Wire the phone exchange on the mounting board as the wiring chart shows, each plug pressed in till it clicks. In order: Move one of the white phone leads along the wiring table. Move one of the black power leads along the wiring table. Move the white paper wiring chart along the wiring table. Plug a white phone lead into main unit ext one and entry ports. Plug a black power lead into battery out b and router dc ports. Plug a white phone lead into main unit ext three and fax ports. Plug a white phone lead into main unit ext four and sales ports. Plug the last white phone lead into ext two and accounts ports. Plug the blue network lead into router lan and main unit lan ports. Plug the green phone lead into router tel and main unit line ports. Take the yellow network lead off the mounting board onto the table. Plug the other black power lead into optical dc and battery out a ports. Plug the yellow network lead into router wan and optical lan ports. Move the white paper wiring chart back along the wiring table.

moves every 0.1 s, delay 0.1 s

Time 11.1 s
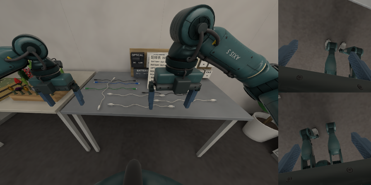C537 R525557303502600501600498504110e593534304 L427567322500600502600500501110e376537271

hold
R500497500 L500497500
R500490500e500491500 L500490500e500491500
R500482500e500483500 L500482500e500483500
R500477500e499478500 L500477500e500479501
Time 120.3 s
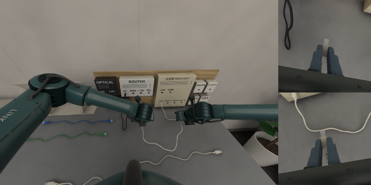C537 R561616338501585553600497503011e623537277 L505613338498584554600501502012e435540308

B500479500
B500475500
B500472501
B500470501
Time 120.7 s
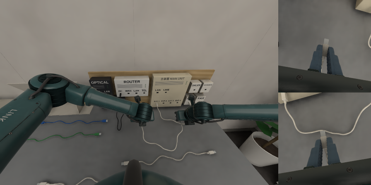C537 R561616338500585553600498503011e623537277 L505613338498584554600501502012e435540308

B499468500
B499466500
B500464500
B500462501
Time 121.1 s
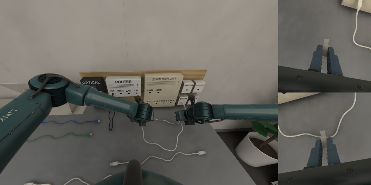C537 R561616338500585553600498503011e622537277 L505613338498584554600501502012e435540308

B500463501
B500463500
L500500500 B500464500
B499464500
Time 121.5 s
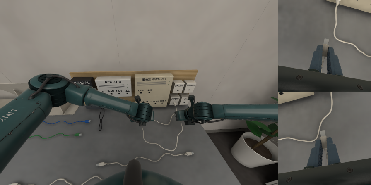C537 R561616338500585553600498503011e622537277 L505613338498584554600501502012e435540308

B499466501
B500468501
B500471500
B500474500
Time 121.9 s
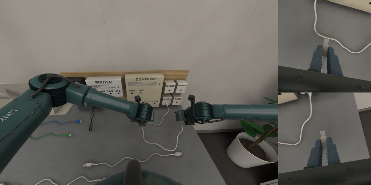C537 R561616338500585553600498503011e622537277 L505613338498584554600501502012e435540308

B500477500
B500481500
B500485500
B500489500
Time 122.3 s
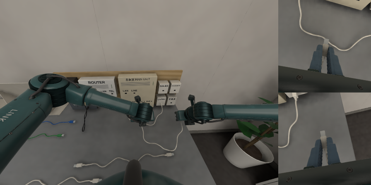C537 R561616338500585553600498503011e622537277 L505613338498584554600501502012e434540308

B500493500
hold
hold
R500500502 L499500502
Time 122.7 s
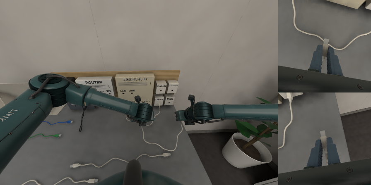C537 R561616338500585553600498503011e622537277 L505613338498584554600501502012e434540308

R500500512 L500500512
R500500524 L500500523
R500500536 L499501536499501500500
R499502543499500500500 L498503543
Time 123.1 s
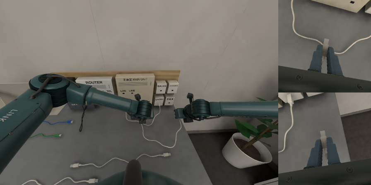C537 R561616343500585553600498503011e620537279 L505613343498584554600501502012e435540308

R497508542 L498509543
R497515536 L498516538
R498519529 L499519530
R500519524e485508515 L499518524
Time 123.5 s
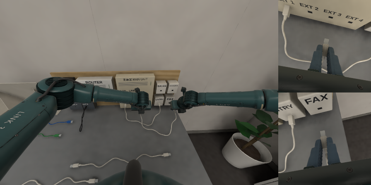C537 R560620360501585552600498503011e613538289 L504617361498585553600501501012e438544308

R500513520e487505512 L499513521
R499507519e488502510 L499507519
R499503515 L500503515
R500500511 L500501511
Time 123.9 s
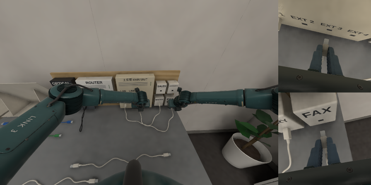C537 R560626370500585552600498503011e606541295 L504623371498585553600501501012e442549308

R500499505
L500500501
hold
hold
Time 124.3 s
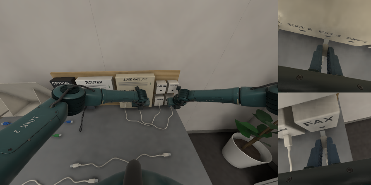C537 R560625373500585552600498503011e605541296 L504623374498584554600501501012e444550308

R501500502 L501500501
R501499504 L501500503501500500500
R500499506 L501500504
R500499506 L500501505
R500501505 L500502505
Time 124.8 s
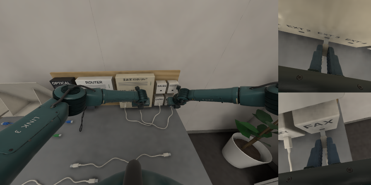C537 R560625375500585552600498503011e604541297 L504623375498584554600501501012e444550308

R501503504 L500502504
R501502504 L499502503
R501502504 L499502505
R500501508 L499502508
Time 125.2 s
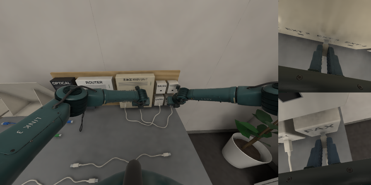C537 R560625376500585553600498503011e603541298 L504623377498584554600501501012e445551308

R500500511 L499502510
R500500512 L499502511
R500500512 L499502512
R500500510 L500502509
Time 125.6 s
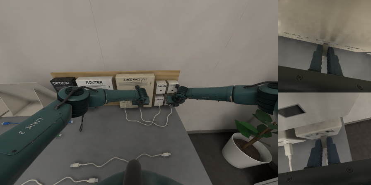C537 R560625379500586551600498503011e601542300 L504623379498584554600501501012e447551309

R500500509
R500500506 L500502505
R500500504 L500502502
R500500503
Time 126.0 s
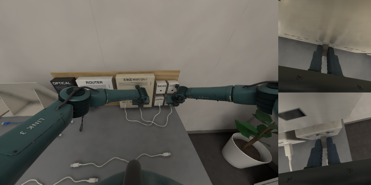C536 R560625379501586551600497503011e601542300 L504623379498584553600502501012e448552309

hold
hold
R500500504501500500519 L500502502500500500519
hold
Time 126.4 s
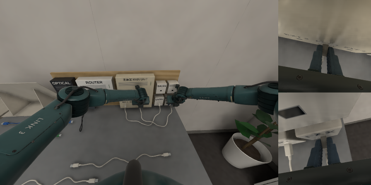C537 R560625378501586552600498503011e602542299 L504623379498584554600501501012e447551308

hold
L500499500
R501496497 L500494496
R501488491 L499485490
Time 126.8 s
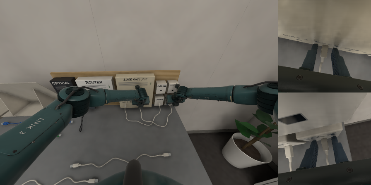C537 R560625379501585552600497503030e601542299 L504624379498584554600502501031e447551308

R500481483500503500500 L494479482500497500500
R497479475500508500500 L486479474500492500500
R495485470500512500500 L478486469500487500500
R494494470500514500500 L472496468500484500500
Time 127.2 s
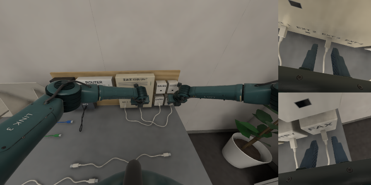C537 R560618372503585552600498497030e606538295 L501616371495584554600501507031e440545309

R493501471500516500500 L469502468500483500500
R492503472500517500500e495498504 L469503468499482500500
R491503472500517500500 L469503468499482500500
R491503473500516500500 L469504469500482500500
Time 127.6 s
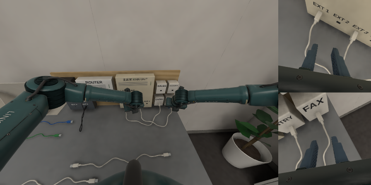C537 R556617359515585551597498474030e606536295 L488615358483584551595501531031e430542308

R491503472500516500500 L470504470500481501500
R491503472500517500500 L472504469499481501500
R491503472500517500500 L473503468499482500500
R490503471499517500500 L472502468499482500500
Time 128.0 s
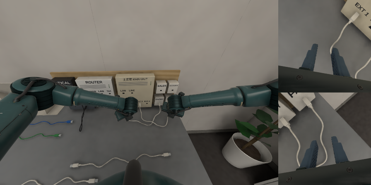C537 R552618347527585546587498451030e602538298 L475616345469584545583501555031e422542306

R489502471500517500500 L473502468499482501500
R488504470500517500500 L474503468500482501500
R488504471500516500500 L475504470500482500500
R487504471500516500500 L475504470499482500500
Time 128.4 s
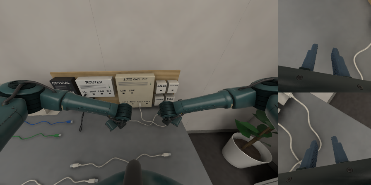C537 R547619334538585537572498430030e596541302 L463617331458584535566501576031e415543304

R486503471500517500500 L476503470499482500500
R485503470500517500500 L477502469500482501500
R485503470500516500500 L477502468500483501500
R484504470499516500500e475503509 L478502469500483500500e482503490
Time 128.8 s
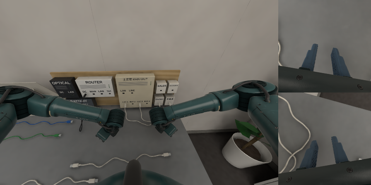C537 R541621322546585527552499415030e588546306 L452618318451584522543501590031e408546300

R482503470499517500500e470493510 L479502469499482500500e486494493
R481502470500517500500e468493509 L481502468499482500500e488494493
R482502471500516500500e473497507 L483502469500483500500
R484502473500515500500e474498505 L483502471500484500500
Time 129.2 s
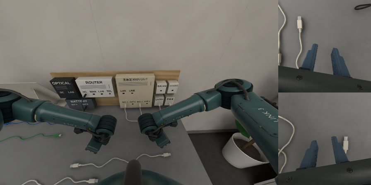C537 R533622309551585514530498405030e576546310 L442619304447584508517501598031e401546297

R486502477500513500500e479500503 L485502475499486501500
R488501482500510500500e486503502 L488501480499489501500
R492501488500507500500e490504501 L493501487500493500500
L497500495
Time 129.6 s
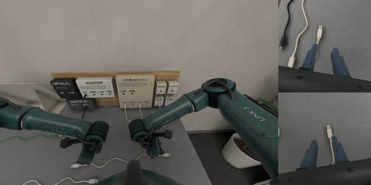C537 R526624299553584504511498401030e566547312 L435621293446584497496502600031e395548292

hold
hold
hold
hold
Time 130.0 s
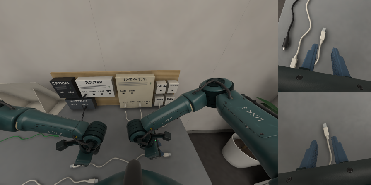C537 R526623298554584503508499400030e565546312 L434620291446584495494501600031e393547291

R503508499 L494507498500499500500
R506516499 L488514496
R510520499 L485521495500498500500
R512522499 L485523495
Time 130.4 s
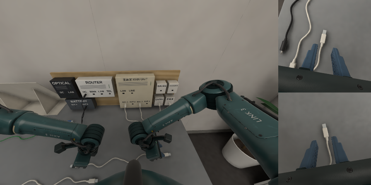C537 R527627298554584503508499400030e566548312 L431624290446584495493501600031e392549289

R512521500 L487521496
R511518501 L489518498
R508513501 L491514499
R506510501 L494510499
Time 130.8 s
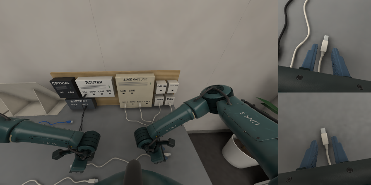C537 R532636298554584503508499400030e569553311 L425633289446584494492502600031e388552286

L497506499
hold
R500500500
hold
R500500500500500500470 L500500500500500500469
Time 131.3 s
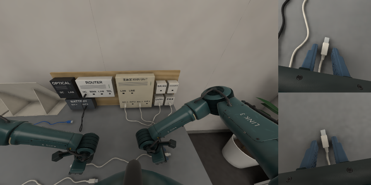C537 R534638298553584503508499400030e570554311 L424635289446584494492501600031e388554285

hold
hold
hold
hold
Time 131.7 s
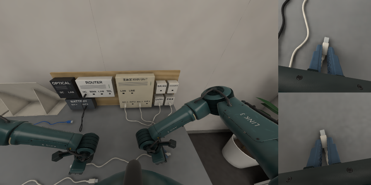C537 R534638298554584503508499400012e570554311 L424635289446584494492501600012e388554285

hold
R500498500 L500498500
R500490500 L499487500
R500479501500498500500 L498475501500502500500
R500468501500494500500 L499463502500506500500
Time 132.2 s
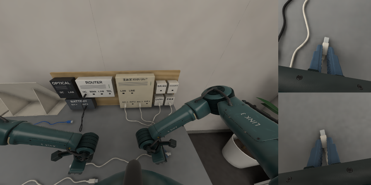C537 R533636298553584503508499400011e571553311 L424633289446584494492501600012e387552284

R499462502500491500500 L501457504500510500500e494475496
R500465503500488500500 L507463509500513500500e501477503
R503470506499485499500 L515474515500516501500e510484513
R506476513499483499500 L526487523500518501500e521493523
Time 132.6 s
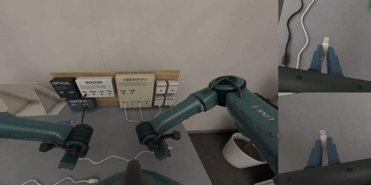C537 R533621299552585510521499402011e573543311 L425617291447584502506501600012e385543283

R508481519500483500500 L534496529500518500500e530496528
R510485524500484500500 L537500531500518500500
R511487527500484500500 L537501530500518500500
R510487528500484500500 L538501529500518499500
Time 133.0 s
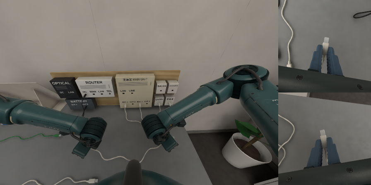C537 R537612306548585522545498411011e579534309 L439613303448584516532502595012e397540294

R510486527501484499500 L538500529500518499500
R509486528501483500500 L539499529500518500500
R509487528500483500500 L539499530500518500500
R509487528500484500500 L539499530501518499500
